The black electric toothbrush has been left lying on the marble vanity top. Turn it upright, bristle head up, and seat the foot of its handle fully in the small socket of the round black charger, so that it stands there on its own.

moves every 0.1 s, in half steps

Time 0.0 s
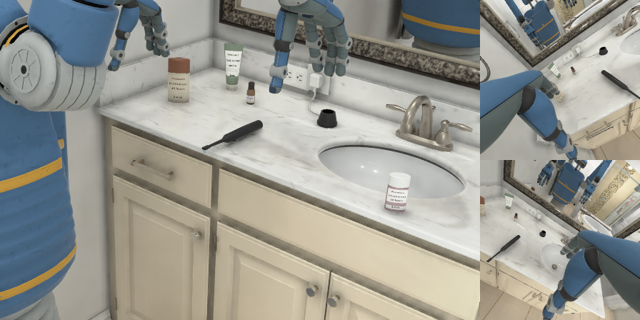C527 R537638631500600498562501578153t526483696i537667699m507668700r478668694e468500537 L437663728498600501438500422154t526517696i537333698m507332700r478331694e367513652

R496496498 L497498500
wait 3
L496496498
hold
hold
R497496500
hold
hold
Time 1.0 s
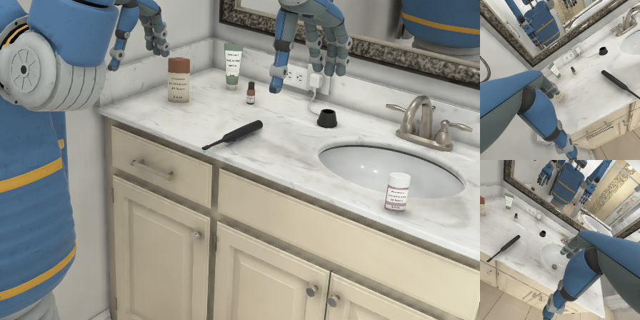C527 R537638631500600498562501578153t526483696i537667699m507668700r478668694e468500537 L437663728498600501438500422154t526517696i537333698m507332700r478331694e366513652

hold
hold
hold
hold
hold
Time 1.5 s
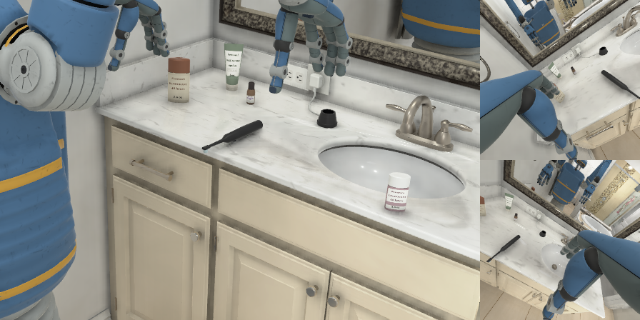C527 R537638631500600498562501578153t526483696i537667699m507668700r478668694e469500537 L437663728498600501438500422154t526517696i537333698m507332700r478331694e366513652

hold
hold
hold
hold
hold
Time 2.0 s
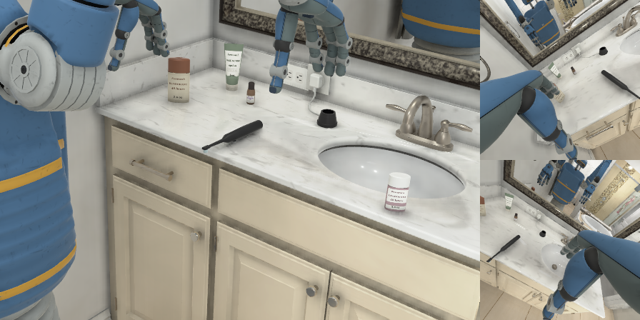C527 R537638631500600498562501578153t526483696i537667699m507668700r478668694e468500537 L437663728498600501438500422154t526517696i537333698m507332700r478331694e366513652

hold
hold
hold
hold
hold
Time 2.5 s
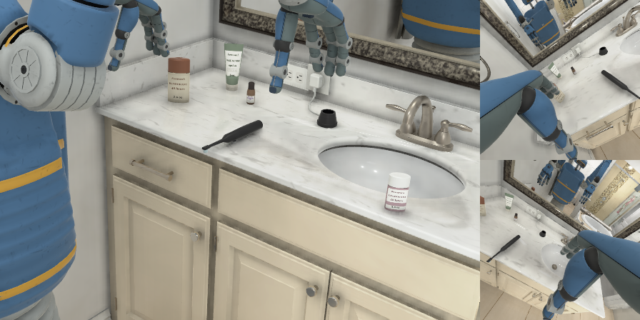C527 R537638631500600498562501578153t526483696i537667699m507668700r478668694e468500537 L437663728498600501438500422154t526517696i537333698m507332700r478331694e366513652

hold
hold
hold
hold
hold
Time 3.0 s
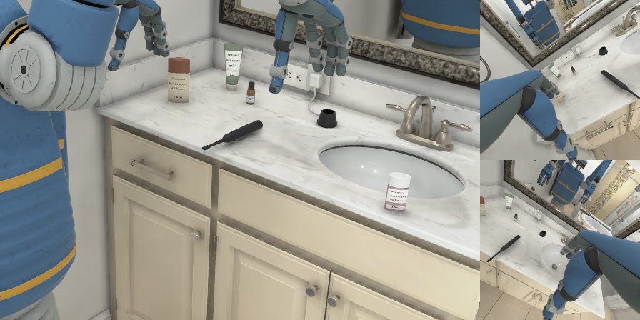C527 R537638631500600498562501578153t526483696i537667699m507668700r478668694e468500537 L437663728498600501438500422154t526517696i537333698m507332700r478331694e366513652

hold
hold
hold
hold
hold
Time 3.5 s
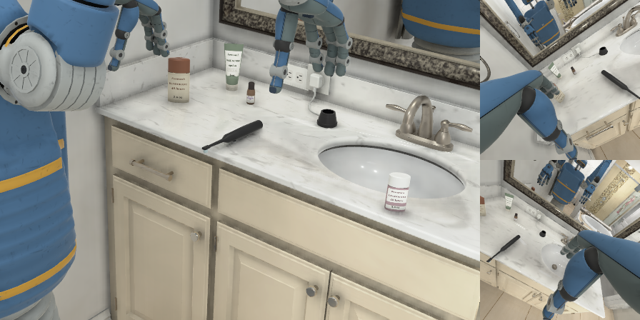C527 R537638631500600498562501578153t526483696i537667699m507668700r478668694e468500537 L437663728498600501438500422154t526517696i537333698m507332700r478331694e366513652

hold
hold
hold
hold
hold
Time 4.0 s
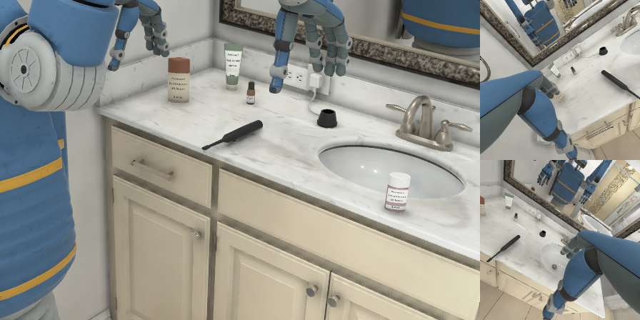C527 R537638631500600498562501578153t526483696i537667699m507668700r478668694e468500537 L437663728498600501438500422154t526517696i537333698m507332700r478331694e366513652

hold
hold
hold
hold
hold
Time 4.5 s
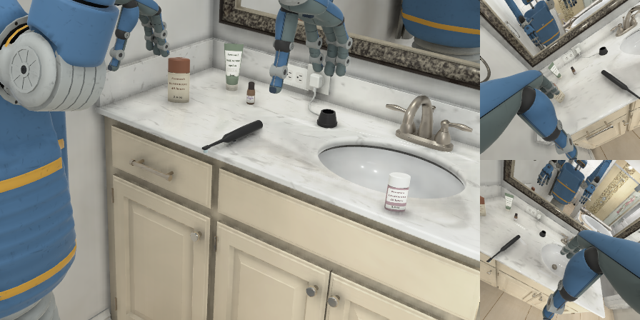C527 R537638631500600498562501578153t526483696i537667699m507668700r478668694e468500537 L437663728498600501438500422154t526517696i537333698m507332700r478331694e366513652

hold
hold
hold
hold
hold
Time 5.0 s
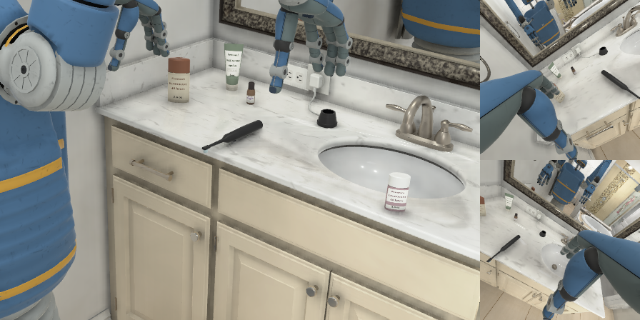C527 R537638631500600498562501578153t526483696i537667699m507668700r478668694e468500537 L437663728498600501438500422154t526517696i537333698m507332700r478331694e366513652

hold
hold
hold
hold
hold
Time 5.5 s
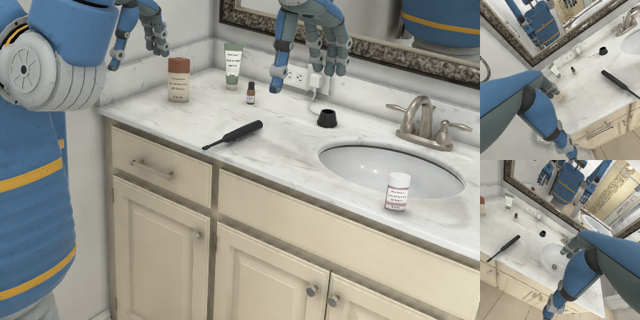C527 R537638631500600498562501578153t526483696i537667699m507668700r478668694e468500537 L437663728498600501438500422154t526517696i537333698m507332700r478331694e366513652

hold
hold
hold
hold
hold
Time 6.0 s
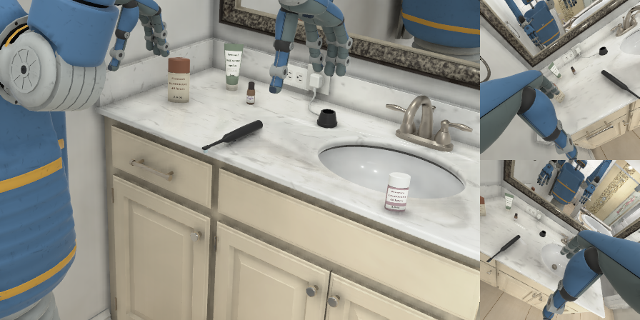C527 R537638631500600498562501578153t526483696i537667699m507668700r478668694e468500537 L437663728498600501438500422154t526517696i537333698m507332700r478331694e366513652

hold
hold
hold
hold
hold
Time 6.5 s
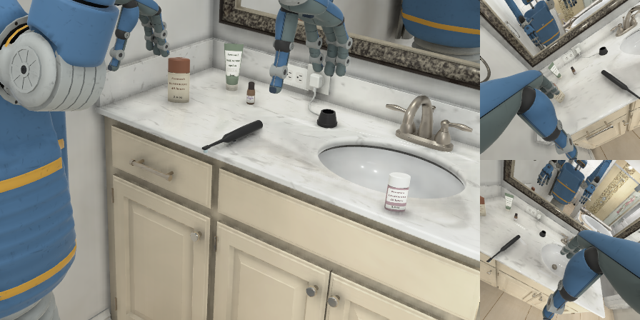C527 R537638631500600498562501578153t526483696i537667699m507668700r478668694e468500537 L437663728498600501438500422154t526517696i537333698m507332700r478331694e366513652

hold
hold
hold
hold
hold
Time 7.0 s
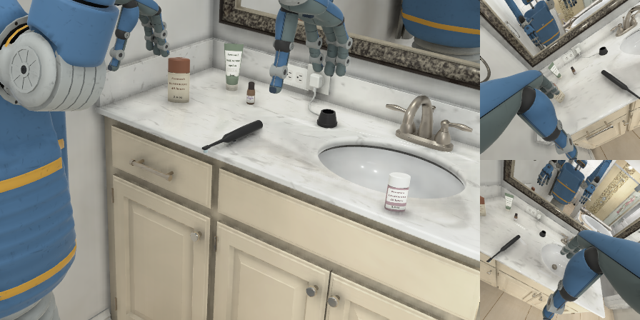C527 R537638631500600498562501578153t526483696i537667699m507668700r478668694e468500537 L437663728498600501438500422154t526517696i537333698m507332700r478331694e366513652

hold
hold
hold
hold
hold
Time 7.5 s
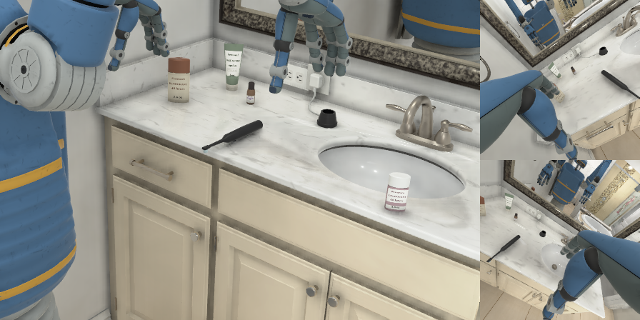C527 R537638631500600498562501578153t526483696i537667699m507668700r478668694e468500537 L437663728498600501438500422154t526517696i537333698m507332700r478331694e366513652

hold
hold
hold
hold
hold
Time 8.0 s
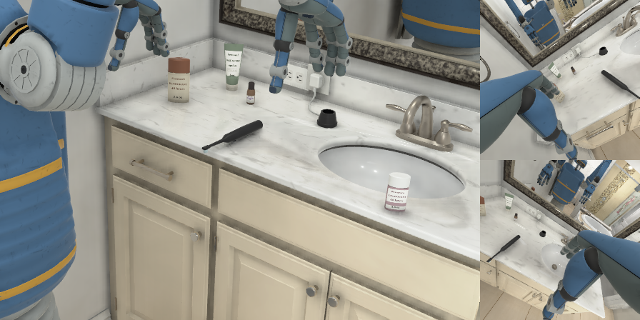C527 R537638631500600498562501578153t526483696i537667699m507668700r478668694e468500537 L437663728498600501438500422154t526517696i537333698m507332700r478331694e366513652

hold
hold
hold
hold
hold
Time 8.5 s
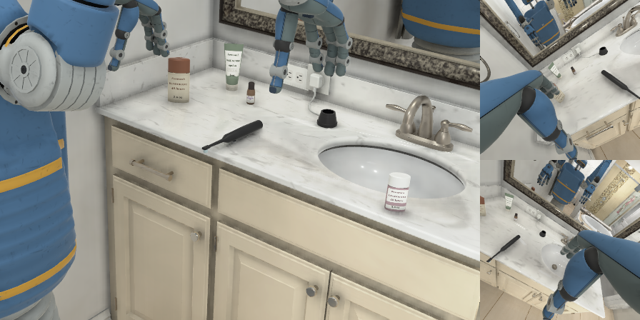C527 R537638631500600498562501578153t526483696i537667699m507668700r478668694e468500537 L437663728498600501438500422154t526517696i537333698m507332700r478331694e366513652

hold
hold
hold
hold
hold
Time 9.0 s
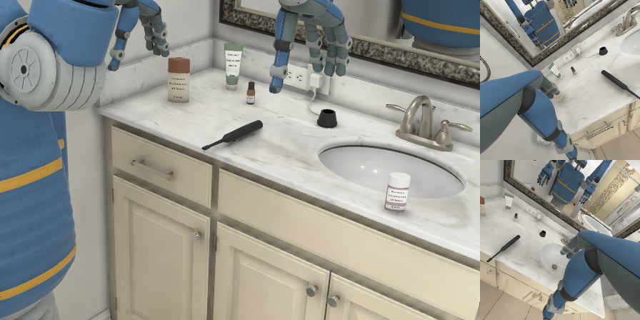C527 R537638631500600498562501578153t526483696i537667699m507668700r478668694e468500537 L437663728498600501438500422154t526517696i537333698m507332700r478331694e366513652

hold
hold
hold
hold
hold
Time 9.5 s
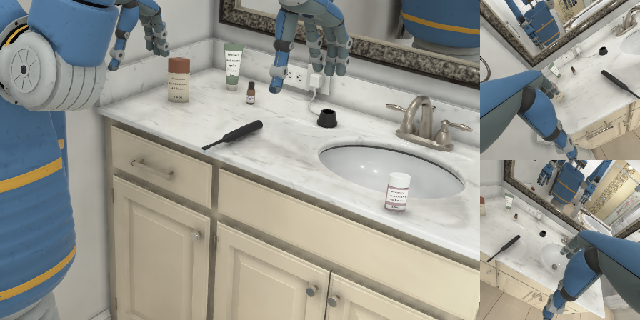C527 R537638631500600498562501578153t526483696i537667699m507668700r478668694e468500537 L437663728498600501438500422154t526517696i537333698m507332700r478331694e366513652

hold
hold
R486506524500492500500
R477516551500484500500t500502501i500498501m500497500r500497500
R465530584499476499500t500505501m500499500
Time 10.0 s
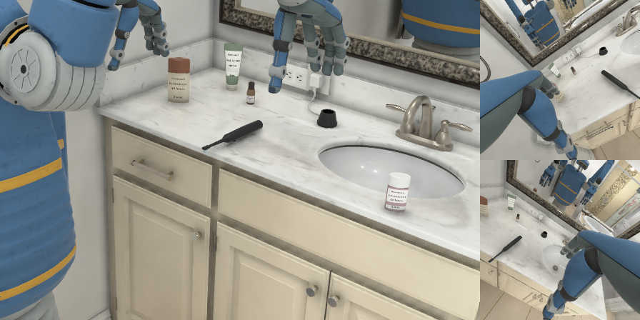C527 R536639634500600498560501580153t526483697i537666699m507667700r478668694e470501538 L437663728498600501438500422154t526517696i537333698m507332700r478331694e366513652

R459538603500470497500t500502501i500498501m500497500
R454544616500464497500t500505501i500497501m500499500r500496500
R450546620503462497500t500511503i500493502m500497500r500494500
R450548620503460497500t500506501i500499500m500497500r500497500
R448550618504458499500t500508500i500494499m500489500r500492500
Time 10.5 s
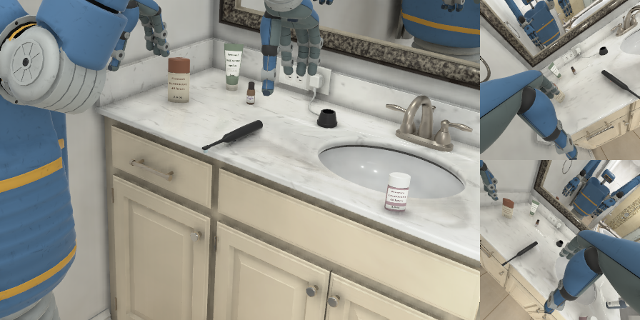C527 R528648657502600496539503592140t527494699i537657702m507663700r478661694e482509551 L437663728498600501438500422154t526517696i537333698m507332700r478331694e367513652

R451552618504456499500t500507499i500495498m500488500r500488500
R453556617506454500500t500507499m500488500r500488500
R457558613506454500500t500509499i500492499m500488500r500488500 L497498500
R459560609507452499500t500510500i500489500m500488500r500488500
R462558600507452499500t500511500i500488500m500488500r500488500
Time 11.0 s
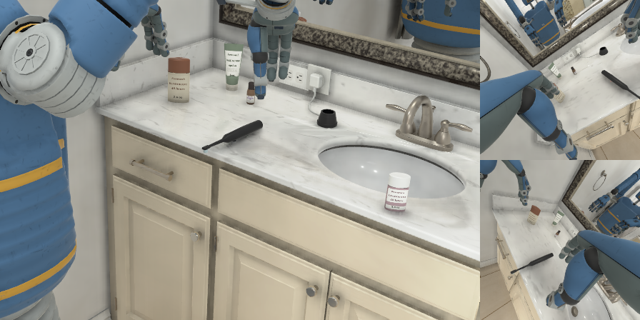C527 R520659678503600495511504599115t527505698i537648700m507646699r478644694e499527563 L437663728498600501438500422154t526517696i537333698m507332700r478331694e367513652

R462558592507452499500t500511500i500488500m500488500r500488500
R465558584507452499500t500509500i500488500m500488500r500488500
R469560578507452499500t500509500i500488500m500488500r500488500
R475562570506454500500t500509500i500488500m500490500r500495500
R476564563506454500500t500509500i500495500m500495500r500495500
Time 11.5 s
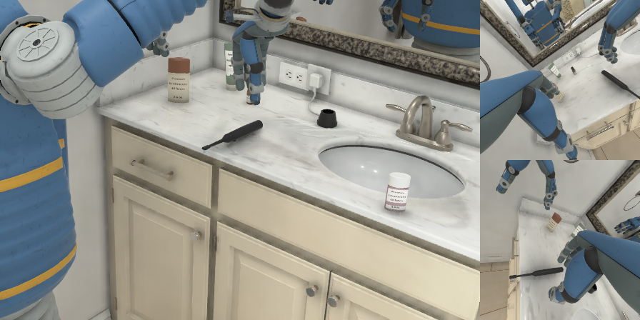C527 R512672698506600497473505596077t527522698i537626700m507625700r478625694e513552574 L437663728499600501438500422154t526517696i537333698m507332700r478331694e366513652

R478564553506454500500t500502500i500495500m500496500
R481562545506452500500t500502500
R484560539506452500500t500501500i500498500m500499500
R486560532504452499500t500510499i500495500m500497500
R488562525504454499500t500502500i500498500m500499500
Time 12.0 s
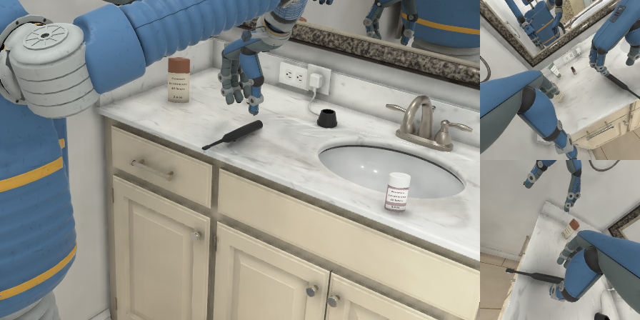C527 R509685708507600500442504581066t527529698i537620700m507621700r478622694e517577584 L437663728499600501438500422154t526517696i537333698m507332700r478331694e366513652

R488562519501456499500i500501500
R492552512501462499500i500502500m500501500
R493540507501468499500m500501500
R496524501
hold
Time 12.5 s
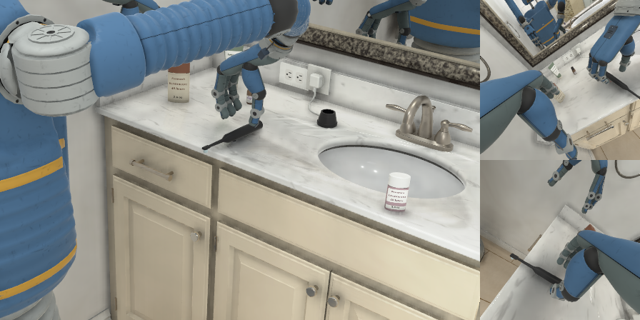C527 R508695711507600502423504564066t527529698i537621700m507620700r478622694e513593593 L437663728499600501438500422154t526517696i537333698m507332700r478331694e366513652

hold
hold
hold
hold
hold
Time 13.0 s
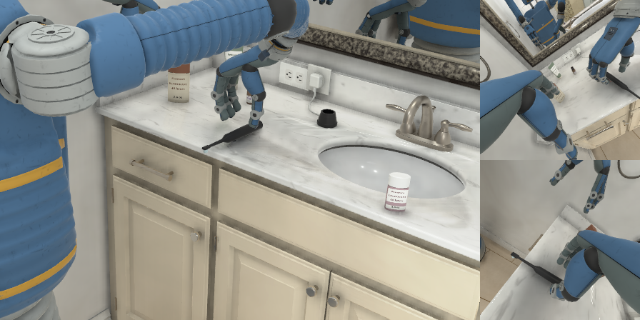C527 R507696711507600503422504562066t527529698i537621700m507621700r478622694e513593594 L436663728499600501438500422154t526517696i537333698m507332700r478331694e366513652

hold
hold
hold
hold
hold
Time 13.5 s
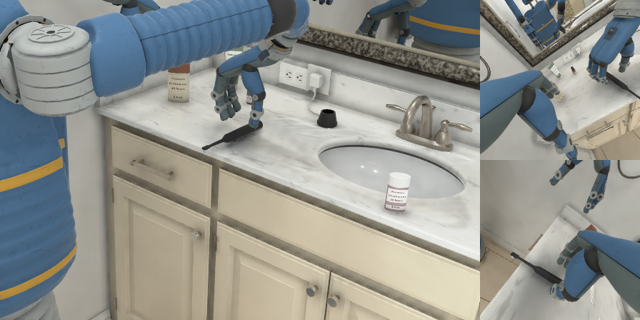C527 R507696711507600503422504562066t527529698i537621700m507621700r478622694e513593594 L436663728499600501438500422154t526517696i537333698m507332700r478331694e366513652

hold
hold
hold
hold
hold
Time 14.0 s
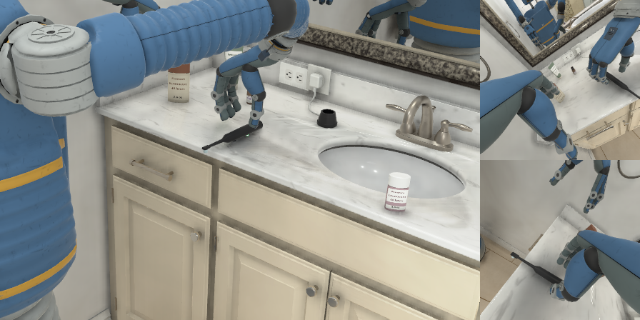C527 R507696711507600503422504562066t527529698i537621700m507621700r478622694e513593594 L437663728499600501438500422154t526517696i537333698m507332700r478331694e366513652

hold
hold
hold
hold
hold
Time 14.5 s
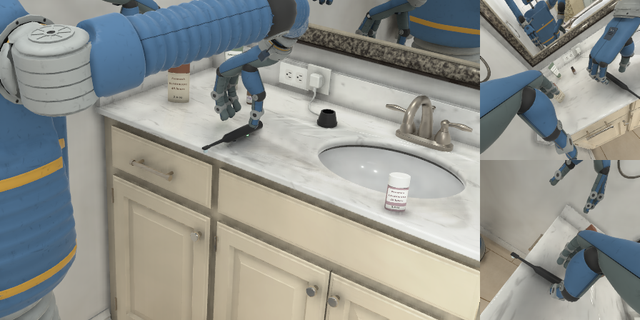C527 R507696711507600503422504562066t527529698i537621700m507621700r478622694e513593593 L437663728499600501438500422154t526517696i537333698m507332700r478331694e366513652

hold
hold
hold
hold
hold
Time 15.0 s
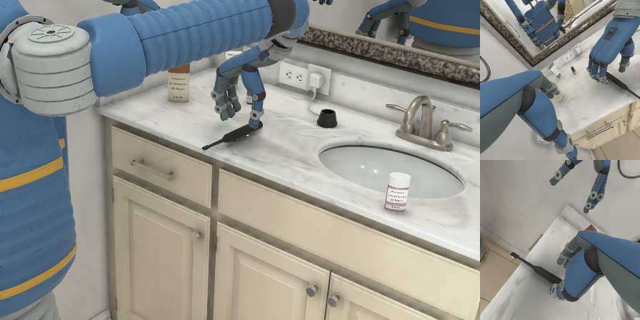C527 R507696711507600503422504562066t527529698i537621700m507621700r478622694e513593593 L437663728499600501438500422154t526517696i537333698m507332700r478331694e366513652

hold
hold
hold
hold
hold
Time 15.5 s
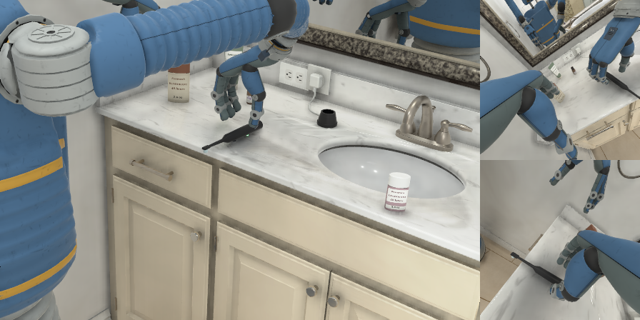C527 R507696711507600503422504562066t527529698i537621700m507621700r478622694e513593593 L437663728499600501438500422154t526517696i537333698m507332700r478331694e366513652

hold
hold
hold
hold
hold
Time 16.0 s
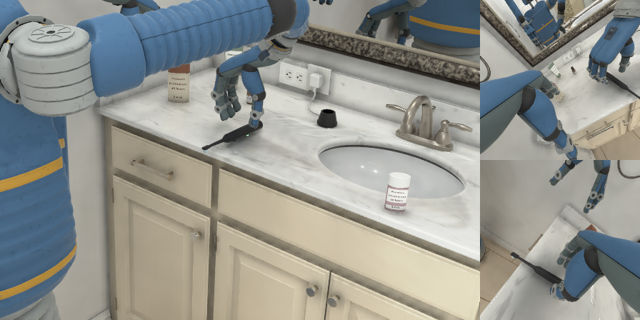C527 R507696711507600503422504562066t527529698i537621700m507621700r478622694e513593593 L437663728499600501438500422154t526517696i537333698m507332700r478331694e366513652

R500512494t500503500i500497500m500497500r500497500
R503528492500498500500t500505500m500499500r500494500
R502542490t501515498i500492499m500496499
R499544493t500505500i500495500m500495500r500495500
R497534497t499503500i500496500r500496500
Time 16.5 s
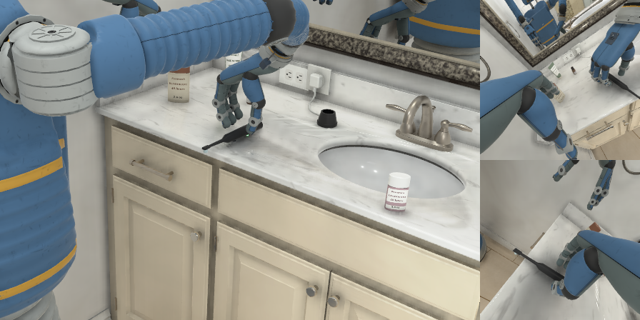C527 R508701710507600503421504562052t527538697i537615699m507618699r478616694e513597594 L437663728499600501438500422154t526517696i537333698m507332700r478331694e366513652

R497522497i500498501m500496501
R497512497t500503500i500498500m500499500
Rt501510498i500494499m500498499
Rt500499500i501500500m500499500
Ri500501500
